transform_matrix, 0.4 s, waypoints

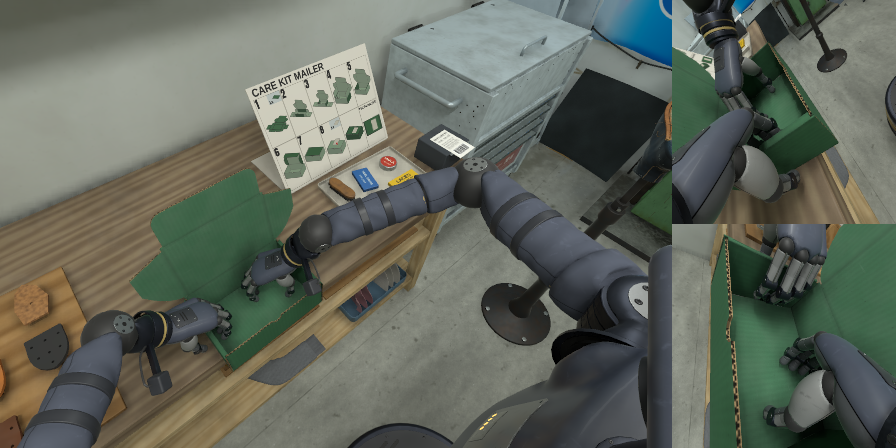R 569 -9 837, 1 0 -100, 60 80 1, 57, tips 15 11 124, 21 83 125, 4 83 125, -12 83 122, -27 85 109. L 557 147 855, 0 -5 -100, 2 100 -5, 29, tips 15 -25 124, 22 -69 125, 4 -69 125, -13 -70 121, -28 -72 109. Base. Camera 204 178 1578, 44 -46 -78, -69 -72 4
right matrix: -0.803 0.596 0.006 0.569 0.596 0.803 0.004 -0.009 -0.002 0.006 -1.000 0.837; gripper: 0.057; thumb: 0.015 0.011 0.124; index: 0.021 0.083 0.125; middle: 0.004 0.083 0.125; ring: -0.012 0.083 0.122; little: -0.027 0.085 0.109
left matrix: -1.000 0.021 0.002 0.557 0.021 0.998 -0.053 0.147 -0.003 -0.053 -0.999 0.855; gripper: 0.029; thumb: 0.015 -0.025 0.124; index: 0.022 -0.069 0.125; middle: 0.004 -0.069 0.125; ring: -0.013 -0.070 0.121; little: -0.028 -0.072 0.109
base: 0.000 0.000 0.000

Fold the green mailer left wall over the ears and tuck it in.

right matrix: -0.796 0.605 0.007 0.568 0.605 0.796 0.020 -0.012 0.007 0.020 -1.000 0.819; gripper: 0.054; thumb: 0.018 0.013 0.125; ring: -0.012 0.084 0.122
left matrix: -1.000 0.023 -0.005 0.557 0.023 0.998 -0.054 0.145 0.003 -0.054 -0.999 0.863; gripper: 0.031; thumb: 0.015 -0.024 0.124; middle: 0.004 -0.070 0.125; ring: -0.013 -0.070 0.122
